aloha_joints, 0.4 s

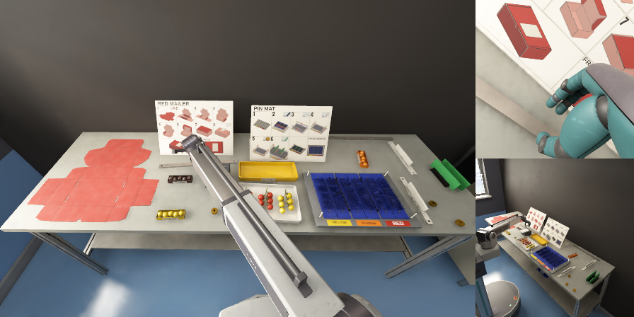R joints -31 82 268 -19 -50 33, 791 416 50, 0 0 -100, 99 12 0, 34, tips 15 23 122, 23 72 123, 6 73 123, -9 31 78, -18 32 70. Torso joints 701. Base. Head 1 46. Camera 35 174 832, 70 2 -72, 3 -100 0
[-0.548, 1.437, 0.268, -0.333, -0.866, 0.575, 0.37, 0.015, 0.023, 0.122, 0.023, 0.072, 0.123, 0.006, 0.073, 0.123, -0.009, 0.031, 0.078, -0.018, 0.032, 0.070, 0.701, 0.000, 0.000, 0.000, 0.025, 0.800]

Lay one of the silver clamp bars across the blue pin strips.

[-0.540, 1.388, 0.272, -0.345, -0.819, 0.587, 0.37, 0.015, 0.023, 0.122, 0.023, 0.072, 0.123, 0.007, 0.073, 0.123, -0.009, 0.031, 0.078, -0.017, 0.032, 0.071, 0.701, 0.000, 0.000, 0.000, 0.027, 0.800]
